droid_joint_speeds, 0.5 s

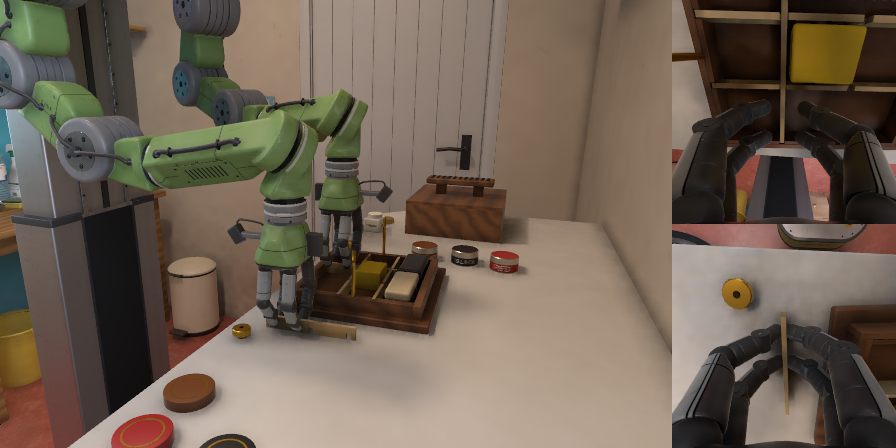R joints -3 -20 59 60 137 124 46, 465 -180 19, 0 0 -100, -6 100 0, 0, tips 19 -8 146, 18 9 146, -18 9 146, -18 -7 147. L joints -24 -16 74 39 40 -119 157, 468 29 49, 0 0 -100, 6 -100 0, 26, tips 18 21 147, 18 -21 146, -18 -21 146, -18 21 147. Torso joints 837. Base. Camera 763 -740 333, -36 90 -26, 93 37 0

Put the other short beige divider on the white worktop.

[0.00, 0.00, 0.00, 0.00, 0.00, -0.01, 0.00, 1.00, 0.000, 0.000, 0.000, 0.000, 0.000, 0.000, 0.000, 0.000, 0.000, 0.000, 0.000, 0.000, 0.01, 0.03, -0.06, -0.01, -0.04, 0.06, -0.04, 0.80, 0.000, 0.000, 0.000, 0.000, 0.000, 0.000, 0.000, 0.000, 0.000, 0.000, 0.000, 0.000, 0.000, 0.000, 0.000, 0.000]
